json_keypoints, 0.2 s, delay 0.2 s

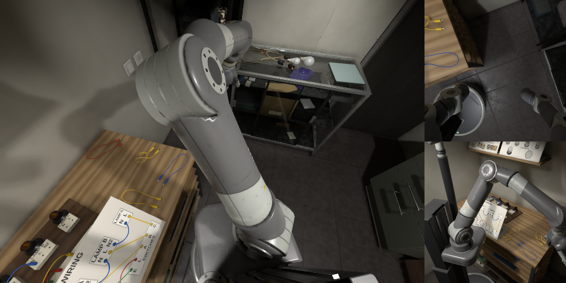R 613 27 362, 20 17 -97, 66 -76 0, 81, tips 0 -54 176, 30 125 156, 0 51 178, -30 124 157. Base. Head -9 55. Camera 11 145 876, 57 -9 -82, -16 -99 0
{"arm": {"points": [589.7, 6.4, 478.2, 580.0, 65.3, 362.4, 646.5, -11.3, 362.3], "thumb": [0.0, -53.5, 176.2], "index": [30.3, 125.2, 156.3], "middle": [0.0, 51.2, 178.2], "ring": [-30.3, 124.3, 157.1]}, "base": [0.0, 0.0, 0.000], "head": [-0.163, 0.961]}

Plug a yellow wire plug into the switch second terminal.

{"arm": {"points": [589.6, 7.5, 477.8, 579.8, 66.3, 362.0, 646.4, -10.4, 361.9], "thumb": [0.0, -54.4, 175.9], "index": [30.3, 126.1, 155.8], "middle": [0.0, 51.9, 177.9], "ring": [-30.3, 124.3, 157.5]}, "base": [21.9, 2.4, 0.230]}
